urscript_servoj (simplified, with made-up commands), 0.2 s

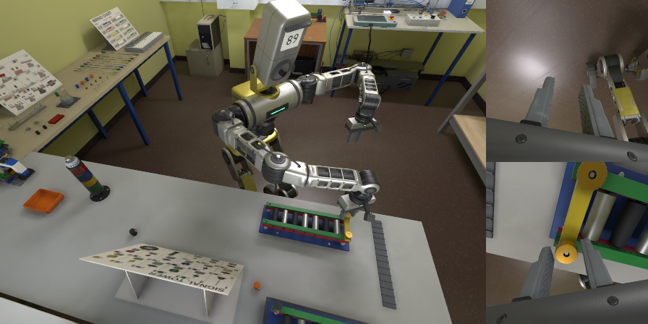R joints 90 0 -95 50 -86 86 68, 548 5 870, 0 1 -100, -32 -95 0, 34. L joints 93 79 -86 130 -85 95 27, 321 300 927, 0 0 -100, -41 -91 0, 30. Torso joints 347. Base. Camera 697 -543 1665, -57 35 -74, 56 83 -4
right: servoj([1.5703, 0.0004, -1.6655, 0.8716, -1.5051, 1.4948, 1.1949])
right: rq_move(177)
left: servoj([1.6288, 1.3797, -1.4975, 2.2722, -1.4816, 1.6648, 0.4769])
left: rq_move(186)
set_torso([0.347])
set_base([0.000, 0.000, 0.0000])

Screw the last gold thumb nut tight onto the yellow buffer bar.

right: servoj([1.5665, -0.0025, -1.6578, 0.8651, -1.5115, 1.5015, 0.6770])
set_base([0.000, 0.000, -0.0001])
